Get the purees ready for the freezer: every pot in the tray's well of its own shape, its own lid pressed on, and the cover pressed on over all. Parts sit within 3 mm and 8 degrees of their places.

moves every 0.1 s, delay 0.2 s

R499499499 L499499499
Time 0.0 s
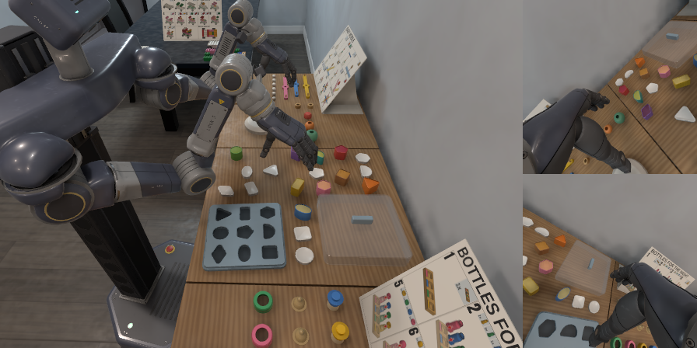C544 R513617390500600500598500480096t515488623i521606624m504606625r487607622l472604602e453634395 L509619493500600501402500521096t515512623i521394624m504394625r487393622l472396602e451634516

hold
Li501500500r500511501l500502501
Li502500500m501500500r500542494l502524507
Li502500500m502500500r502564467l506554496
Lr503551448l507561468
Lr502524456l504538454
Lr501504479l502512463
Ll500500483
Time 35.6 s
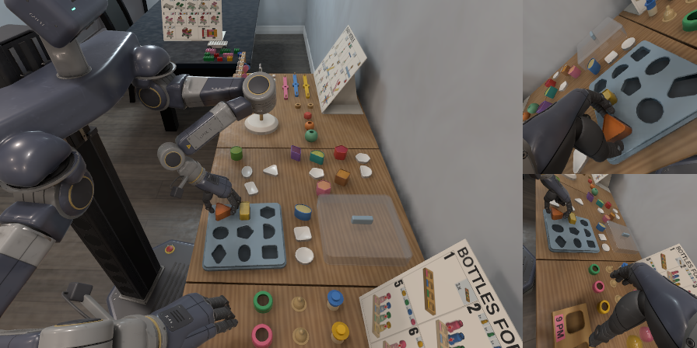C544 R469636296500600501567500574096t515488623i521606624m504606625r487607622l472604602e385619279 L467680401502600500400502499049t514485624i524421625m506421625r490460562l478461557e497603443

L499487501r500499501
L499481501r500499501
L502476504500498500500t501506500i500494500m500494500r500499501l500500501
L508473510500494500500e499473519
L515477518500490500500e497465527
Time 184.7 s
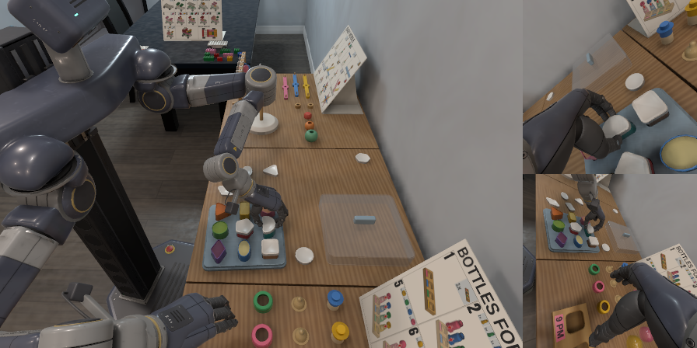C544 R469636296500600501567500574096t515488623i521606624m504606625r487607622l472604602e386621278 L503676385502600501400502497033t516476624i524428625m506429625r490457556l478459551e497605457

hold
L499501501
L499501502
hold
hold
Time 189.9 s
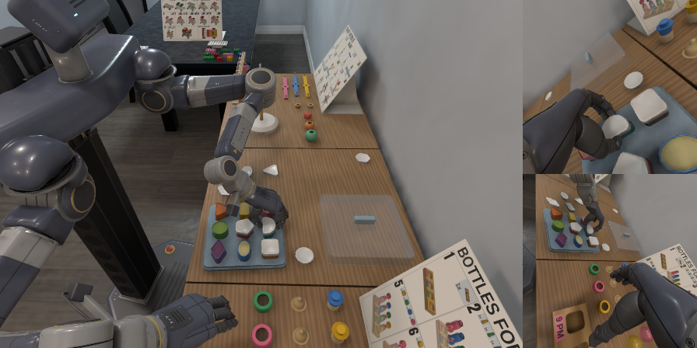C544 R470636296500600501567500574096t515488623i521606624m504606625r487607622l472604602e386621278 L503678385502600501400502497035t515478624i524428625m507428625r490457556l478459551e497606457

hold
hold
L499498501
L499495501
L500491501
L500488501
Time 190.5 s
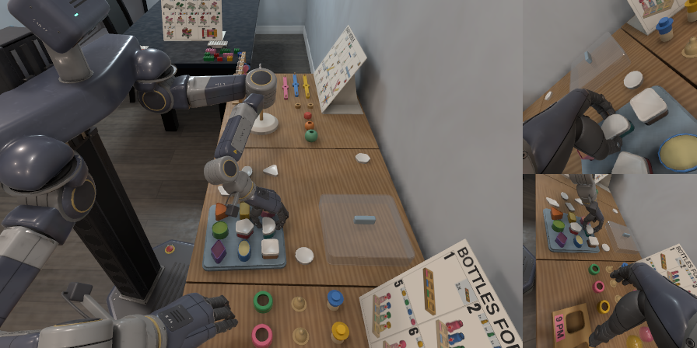C544 R469636296500600501567500574096t515488623i521606624m504606625r487607622l472604602e386621278 L503678385502600501400502497038t515479624i524426625m507426625r490457556l478459551e497607457

L502486499t500501500r500501501l500500501
L505485497500501500500t500502500r500503503l500501504e500490500
L508488494500507500500i500499500r500502506l500501503
L510492491499513500500t500505500i500495500m499495500r500500505l501502505
L513495490499515499500t500512501i500488501m499488501r500500503l500500503
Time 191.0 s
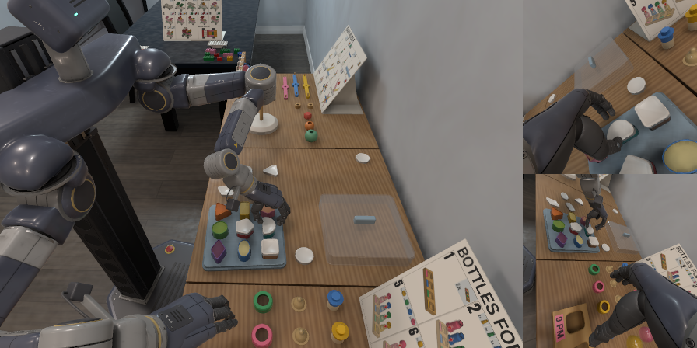C544 R469635296500600500567500574096t515488623i521606624m504606625r487607622l472604602e386620278 L504671384502600501400502499039t515480624i524426625m507426625r490459558l478459553e497602459

L515496490500516499500r500500502l500500503
L514498490500517500500i500493500m500493500r500500502l500500502e499495508
Re502502499 L513499489499516500500r500500502
L513500490499516500500r500500502l501500501e499500507
L513499490500516500500r500500502l501500501
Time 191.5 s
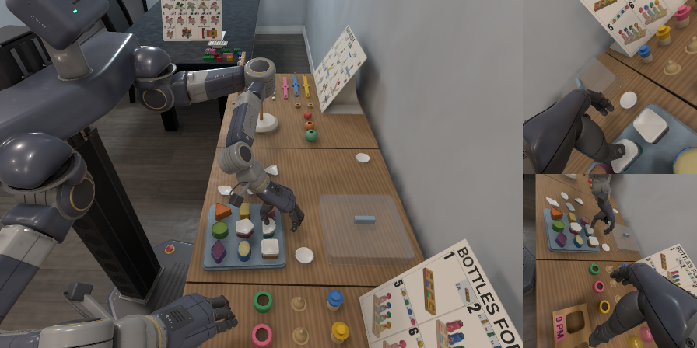C544 R470635296500600501567500574096t515488623i521606624m504606625r487607622l472604602e386620279 L511669378502600501403502526062t515491625i524415626m506415626r490459563l478460557e497600463

L514498490500516500500
L513500490499516500500r500501501
L513499489499516500500l500501501
L513500489500516500500
L513502490500516499500
